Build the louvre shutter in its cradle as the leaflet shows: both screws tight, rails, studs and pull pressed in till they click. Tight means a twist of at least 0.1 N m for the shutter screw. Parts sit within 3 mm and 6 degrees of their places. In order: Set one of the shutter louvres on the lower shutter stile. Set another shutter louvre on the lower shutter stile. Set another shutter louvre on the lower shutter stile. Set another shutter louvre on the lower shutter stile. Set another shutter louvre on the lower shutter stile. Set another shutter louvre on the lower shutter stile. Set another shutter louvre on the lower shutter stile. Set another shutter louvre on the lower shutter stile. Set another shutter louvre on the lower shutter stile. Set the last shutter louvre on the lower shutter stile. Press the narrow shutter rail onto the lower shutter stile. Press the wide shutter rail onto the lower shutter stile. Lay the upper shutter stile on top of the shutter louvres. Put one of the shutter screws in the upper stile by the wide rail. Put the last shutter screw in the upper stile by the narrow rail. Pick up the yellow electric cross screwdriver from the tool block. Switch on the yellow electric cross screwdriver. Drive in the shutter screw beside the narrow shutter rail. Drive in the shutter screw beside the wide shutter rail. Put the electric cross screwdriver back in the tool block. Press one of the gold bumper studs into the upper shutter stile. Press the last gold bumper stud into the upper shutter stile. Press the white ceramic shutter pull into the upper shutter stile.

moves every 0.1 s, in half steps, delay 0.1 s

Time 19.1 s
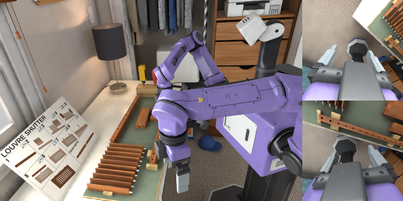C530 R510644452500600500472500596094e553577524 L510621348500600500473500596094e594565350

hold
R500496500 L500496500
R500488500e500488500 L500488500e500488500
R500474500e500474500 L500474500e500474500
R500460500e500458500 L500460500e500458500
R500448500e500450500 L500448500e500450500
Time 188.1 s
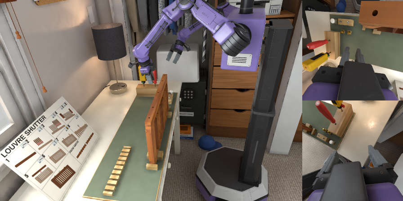C530 R529640625450580468456509590094e632562659 L495639541521595524480528406022e544529517

L545542576493456479500e492528515
L548544565491456480500e495526516
L553544553491456478500e496524514
L555546539489458479500e494522510
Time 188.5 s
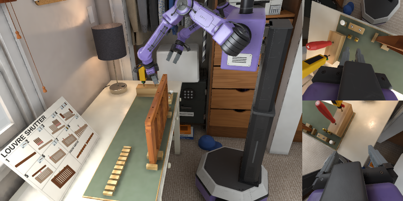C530 R529640625450580468456509590094e632562659 L504647554527593526511524403022e543534520

L557546526487458480500e492520506
L558550510485458481500e490518503
L557552497484458479500e485518497
L554556483483458480500e481520494
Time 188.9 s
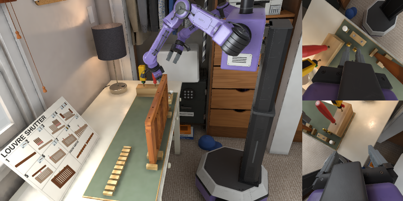C530 R529640625450580468456509590094e632562659 L512654556531592525533514407022e542537521

L548556475483460482500
L537550476485468485500
L524540481487474489500
L512524489
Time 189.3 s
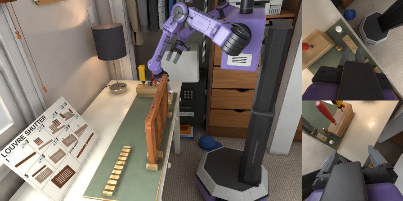C530 R529640625450580468456509590094e632562659 L519663552535591523553501415022e539541521

L504512495495492496500
hold
hold
hold
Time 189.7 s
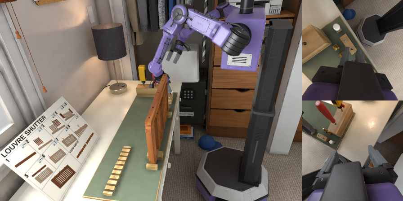C530 R529640625450580468456509590094e632562659 L519664552536591523555500417022e539542522

L502500499
hold
L503510501
L505528504
L507542505501500502500
L507544505
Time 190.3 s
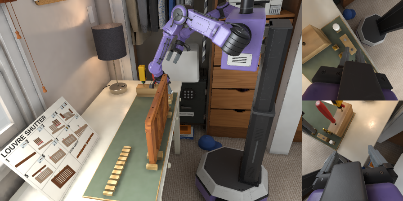C530 R529640625450580468456509590094e632562659 L520667552536591523555500417022e538545522

L507540505
L507534505
L506528503
hold
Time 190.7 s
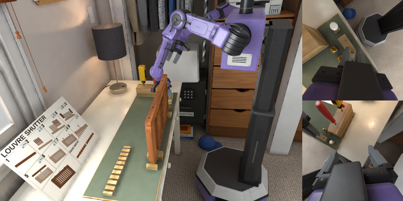C530 R529640625450580468456509590094e632562659 L521673553535591523555500416022e537550523

hold
hold
L500500500500500500478
hold
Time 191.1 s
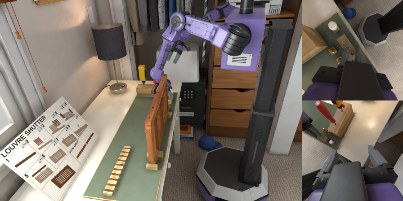C530 R529640625450580468456509590094e632562659 L521675553535591523555500416022e537550523

hold
hold
L500486500
L500466500e505470493
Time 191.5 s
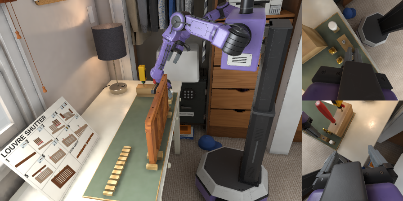C530 R529640625450580468456509590094e632562659 L521675553535591523555500416010e537550523

L497438499e510450490
L494418501499498498500e509436479
L477404503501494497500e511432474
L452396507502488499500e509438470
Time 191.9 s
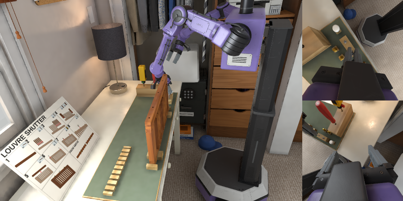C530 R529640625450580468456509590094e632562659 L520663553535591524556500417010e539541521

L428394502504480498500
L412396488504474500500
L411402464505468497500
L414410441506464499500
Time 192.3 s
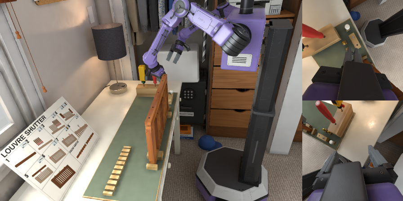C530 R529640625450580468456509590094e632562659 L507646552531590530567502425010e540532515

L425418418505462497500
L435428403505460497500
L446436390504462498500
L455444381504462498500
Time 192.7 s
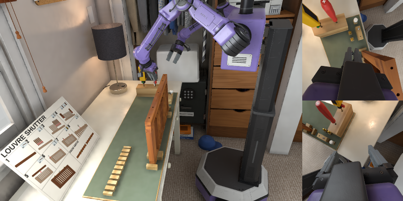C530 R529640625450580468456509590094e632562659 L495633537524589539582503442010e540524505

L464448377501464497500
L470454371501464497500
L476458370501464497500
L481460367501464497500
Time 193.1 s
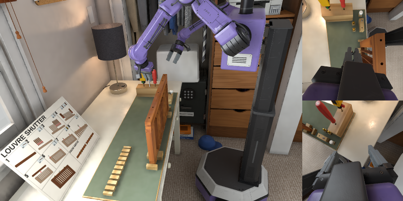C530 R529640625450580468456509590094e632562659 L490624514515588545593503464010e541517495

L485462365501466497500
L491464364500466496500e507480462
L493466363498468496500e506488472
L496466364498466496500e505488470
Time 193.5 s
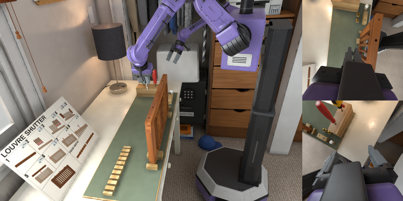C530 R529640625450580468456509590094e632562659 L488618491507588548598501482010e542513487

L498466363499466498500e504490464
L499468362499466498500e497496472
L501468361497466499500
L501468361496466497500
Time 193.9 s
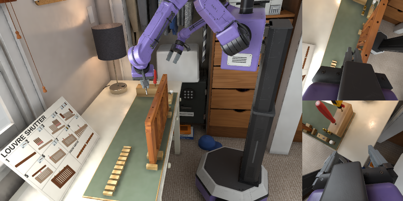C530 R529640625450580468456509590094e632562659 L488613471500588548600500500010e542512482

L504470362496464497500e490506464
L507472360496462497500e485512467
L507474360496460497500
L509476359495458498500
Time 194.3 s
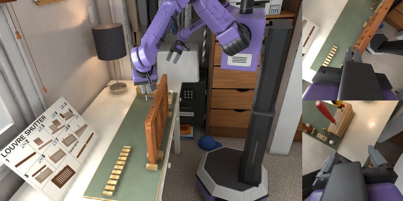C530 R529640625450580468456509590094e632562659 L489607445490589545597499524010e540513476

L508484366495456498500
L508498378495454498500
L506512404495456498500
L504524435493464499500
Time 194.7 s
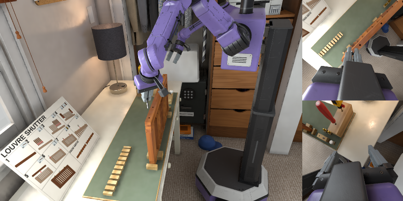C530 R529640625450580468456509590094e632562659 L490606427481590540589499545010e538516469

L502526465496474500500
hold
hold
hold
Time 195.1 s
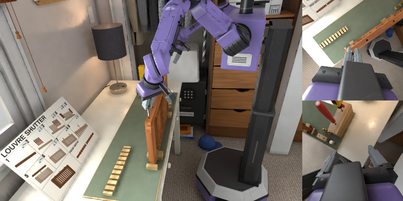C530 R529640625450580468456509590094e632562659 L490610423477591536583500555010e536518468

hold
L500506500496500502500
L500512500492500502500
L501518502492500502500
L501518502
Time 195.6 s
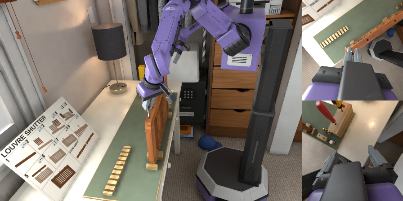C530 R529640625450580468456509590094e632562659 L490611423476591533583502555010e536518469

L501514502
hold
hold
hold
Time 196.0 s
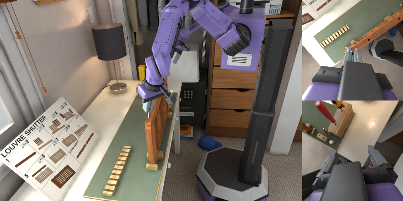C530 R529640625450580468456509590094e632562659 L491613423476592532583503555010e535519470

hold
L500512500
L500526500
L499536498
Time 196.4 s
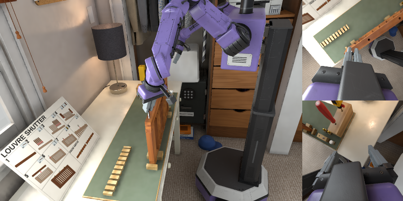C530 R529640625450580468456509590094e632562659 L491615423476592532583503555010e535519469

L499536498
L500530500
L500522500501500502515
L501514502500500500511
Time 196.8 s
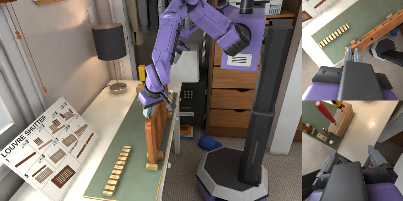C530 R529640625450580468456509590094e632562659 L490620423476591532584503555025e533522468

Le502498492
L500502500
L500496500
L500482500
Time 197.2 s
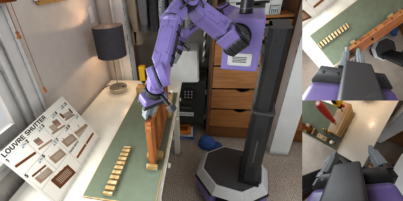C530 R529640625450580468456509590094e632562659 L490621423476592532583503555021e533521467

L501466502500502500500
L500456518499514498500
L499456537497526495500
L494466574496538493500
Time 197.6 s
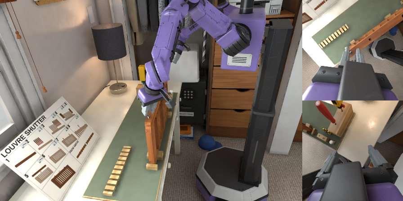C530 R529640625450580468456509590094e632562659 L490615425478592533587502550021e535519469

L492482604495544491504
L489496628497546490500
L490508639497544490497
L492516642500542491500
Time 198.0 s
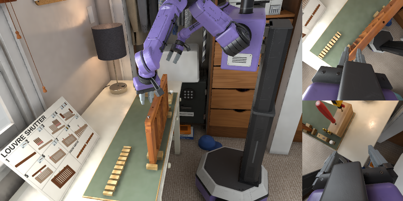C530 R529640625450580468456509590094e632562659 L489613444492593535596499527022e537517481

L495520643501540493500e512502569
L496524642503540494500e513506563
L498528641502538495500e512510561
L500530640502538495500
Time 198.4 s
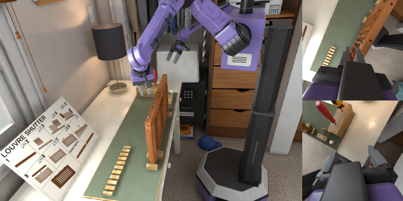C530 R529640625450580468456509590094e632562659 L488617467504593535600495504022e539518493

L503532641502538495500
L504534640504540495500
L509536640504540495500
L512538638505540497500
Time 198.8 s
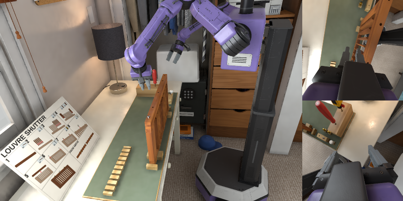C530 R529640625450580468456509590094e632562659 L488623494516593534597491479022e540522503

L519538637505540497500
L525538636505540497500
L529538636506542499500e511522542
L536540632506542499500e507514526
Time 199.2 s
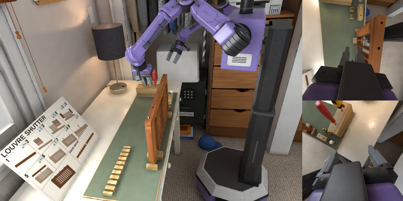C530 R529640625450580468456509590094e632562659 L491629514524592532591491459022e542526512

L544542630507544501500e506512520
L551542625507542501500e502510512
L559542623508542502500e505512518
L566546616508542502500e503512514
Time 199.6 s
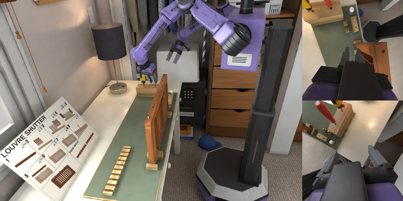C530 R529640625450580468456509590094e632562659 L499636535531591528578493437022e543529515

L573550613507540505500e508518523
L578560604507536505500e503524523
L578568596507532505500e500532525
L574586580505524504500e494546528
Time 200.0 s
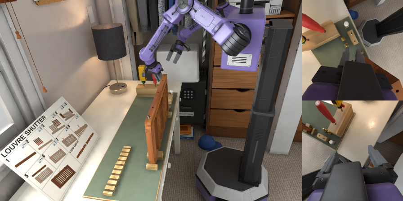C530 R529640625450580468456509590094e632562659 L511646553535590524562497422022e543532519

L564598566505518504500e486558525
L549596544504510503500e476560515
L533580528e475554509
L516552514501502502500e483534502
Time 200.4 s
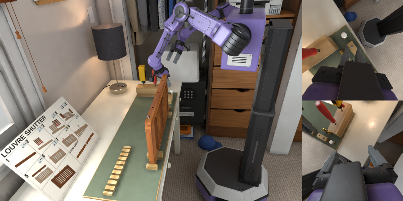C530 R529640625450580468456509590094e632562659 L521661562536590523555499417022e540542523

Le492518502
hold
hold
hold
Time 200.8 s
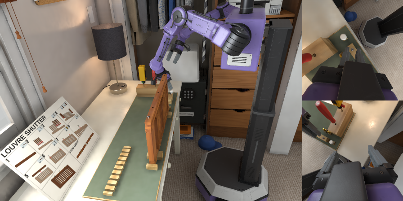C530 R529640625450580468456509590094e632562659 L522664563535591523555500416022e540544523

hold
L499500498
L496500497
hold
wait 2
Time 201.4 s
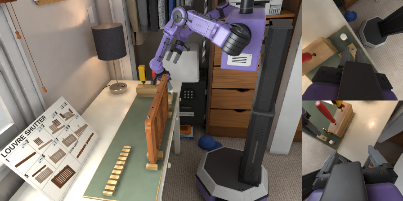C530 R529640625450580468456509590094e632562659 L521664563535591523555500416022e539544523

L505518502
L509534504
L512546505
L507544505
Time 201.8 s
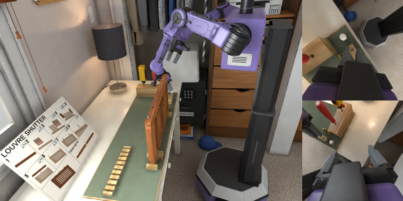C530 R529640625450580468456509590094e632562659 L522668563535591523555500416022e539548524

L506538503
L506532503
L505520502
hold
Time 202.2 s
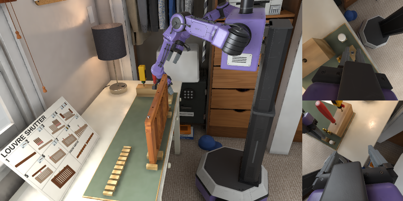C530 R529640625450580468456509590094e632562659 L523674564535591523555500416022e538552525

hold
L500500500502500499478
hold
L500500500
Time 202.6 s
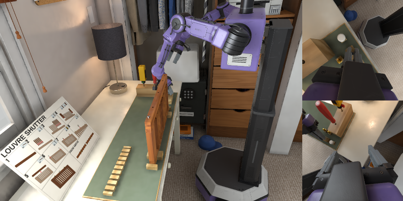C530 R529640625450580468456509590094e632562659 L523675564536590523555500416010e538553525

hold
L500496500
L500478500
L500454500
L500426500500498500500
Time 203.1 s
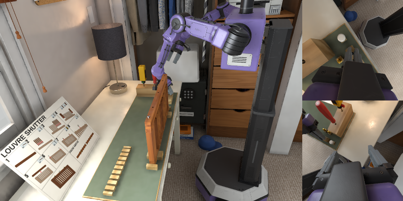C530 R529640625450580468456509590094e632562659 L523672564535590524555500416010e538550524

L500408496502494499500e518424483
L497390486504490498500e519408467
L495378473507486496500e518400452
L492372459508484494500e523394440
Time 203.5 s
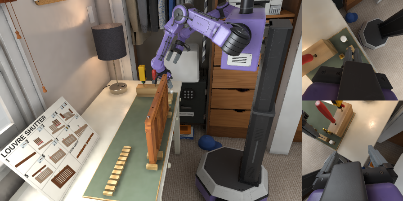C530 R529640625450580468456509590094e632562659 L523658563534590526558502419010e542536520

L491370448508482494500e529398435
L489374440506482494500e533404430
L488376434506482494500
L485380429504482495500
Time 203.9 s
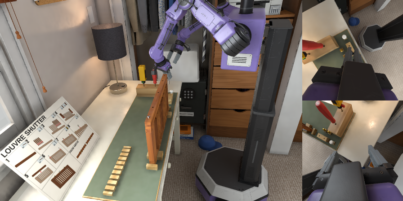C530 R529640625450580468456509590094e632562659 L521636555533588534566504425010e547519509

L480384424504478495500
L477392415503474494500
L473402406501470493500e556448452
L472424400494464497500e556460473
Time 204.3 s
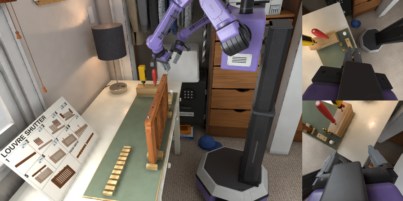C530 R529640625450580468456509590094e632562659 L518617542530586540576504435010e556507498

L472448404488462499500e554470491
L478476428483466502500
L485496454484474504500
L491504478
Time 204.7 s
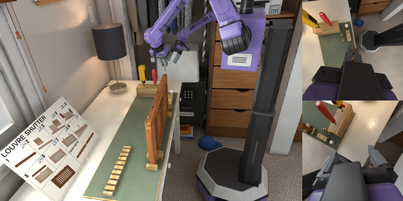C530 R529640625450580468456509590094e632562659 L514609528522589541587501451010e564504498

hold
L498502496496498502500
hold
L499500498
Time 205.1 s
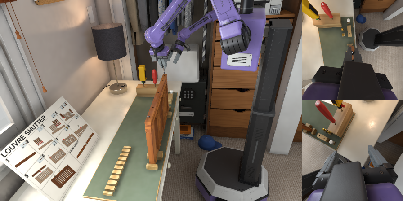C530 R529640625450580468456509590094e632562659 L513610526519591538589500455010e565504500

hold
L500502500
L503506501
L504512500
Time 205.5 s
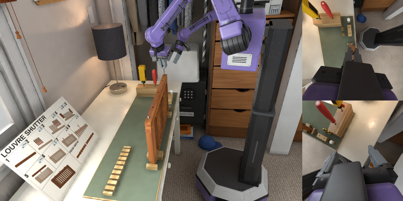C530 R529640625450580468456509590094e632562659 L513610526519591538589500455010e565504500

L504516498
L502516499
hold
hold
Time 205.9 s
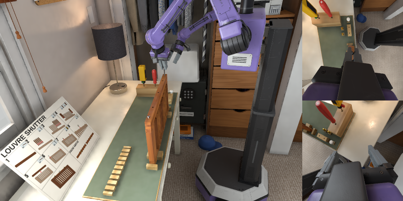C530 R529640625450580468456509590094e632562659 L513613526519591538589500455010e564504500

hold
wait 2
L500514500
L500526500
L502536499
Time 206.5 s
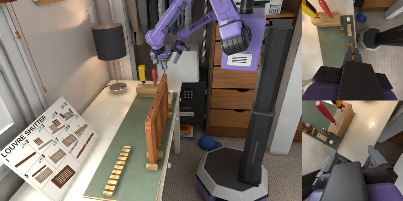C530 R529640625450580468456509590094e632562659 L514614526519591538589500455010e562505501

L502536499
L502532499
L502524499500500500515
L500514500500500500511
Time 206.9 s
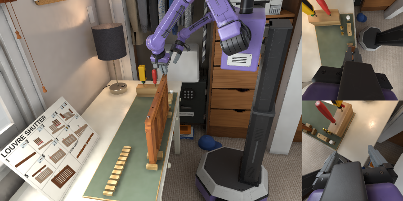C530 R529640625450580468456509590094e632562659 L514620526519591538589500455014e559507501

L500506500
hold
L500498500
L500484500
L500468500500498500500
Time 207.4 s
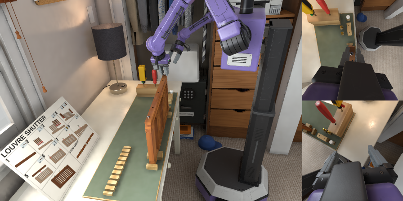C530 R529640625450580468456509590094e632562659 L514620526519591538589500455021e559507501

L496466502505490504500e528482485
L496472505507478510500e531480481
L490482507512468514500
L490486510515464515500
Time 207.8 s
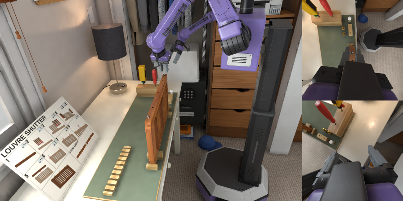C530 R529640625450580468456509590094e632562659 L513615526511590542593505464021e564504499

L490492507510472510500e511482460
Le492484438
Le478488421
Le475492418
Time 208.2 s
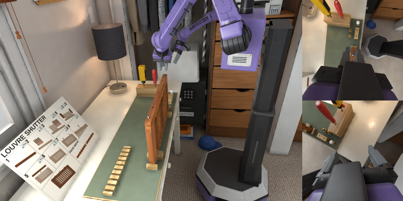C530 R529640625450580468456509590094e632562659 L512614527502588547597511476021e564501491

L499498498501500502540e474496421
L496496505505490504540e482498432
L490496515509476509540
L484496525514464513511
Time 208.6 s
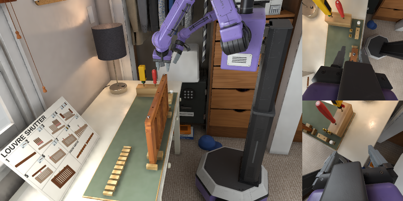C530 R529640625450580468456509590094e632562659 L511614528498587549597513481069e560501479

L479498529516458514500
L478504535518458513500
L475510538518458513500
L474516545517458511500e388604340
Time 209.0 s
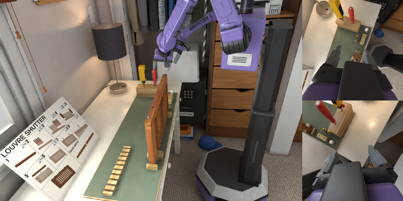C530 R529640625450580468456509590094e632562659 L508614533481582554598521503071e555504467

L472520549516456509500e373648341
L467522556518454508500e377660391
L460524565521454509500e393644457
L458524574524454510500
